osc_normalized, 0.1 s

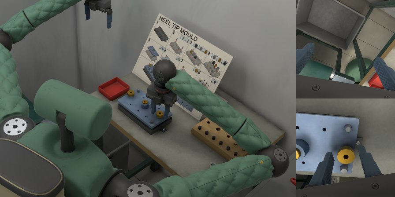R 550 -39 73, -2 -1 -100, 7 -100 0, 45. L 797 453 189, 0 0 -100, 0 -100 0, 110. Camera -594 -631 1283, 65 37 -66, 54 -84 6

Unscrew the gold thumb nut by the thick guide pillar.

[0.001, 0.000, 0.002, -0.005, -0.005, -0.181, 0.18, 0.000, 0.000, 0.000, 0.000, 0.000, 0.000, -1.00]
